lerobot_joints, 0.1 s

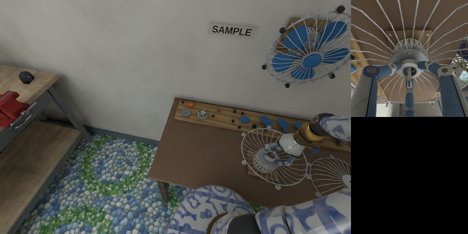R joints 68 40 44 111 -23 47 -161, 424 -188 879, 0 19 -98, -86 51 10, 41, tips 0 -28 145, 25 14 146, -25 15 146. Torso joints 530. Base. Camera 14 168 1548, 61 14 -78, 23 -97 0
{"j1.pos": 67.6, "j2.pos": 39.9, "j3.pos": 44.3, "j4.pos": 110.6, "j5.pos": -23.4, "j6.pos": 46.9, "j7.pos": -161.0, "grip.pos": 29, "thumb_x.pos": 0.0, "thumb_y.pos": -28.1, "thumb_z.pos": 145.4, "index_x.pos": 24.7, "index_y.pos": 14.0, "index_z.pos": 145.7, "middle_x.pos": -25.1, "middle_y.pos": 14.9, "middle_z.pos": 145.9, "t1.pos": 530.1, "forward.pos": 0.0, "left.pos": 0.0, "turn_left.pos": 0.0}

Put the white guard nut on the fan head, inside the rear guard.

{"j1.pos": 67.3, "j2.pos": 40.3, "j3.pos": 44.0, "j4.pos": 110.7, "j5.pos": -23.7, "j6.pos": 46.5, "j7.pos": -160.9, "grip.pos": 18, "thumb_x.pos": 1.0, "thumb_y.pos": -15.1, "thumb_z.pos": 140.5, "index_x.pos": 5.9, "index_y.pos": 2.1, "index_z.pos": 136.7, "middle_x.pos": -7.6, "middle_y.pos": 7.5, "middle_z.pos": 138.7, "t1.pos": 530.1, "forward.pos": 0.1, "left.pos": 0.0, "turn_left.pos": 0.0}
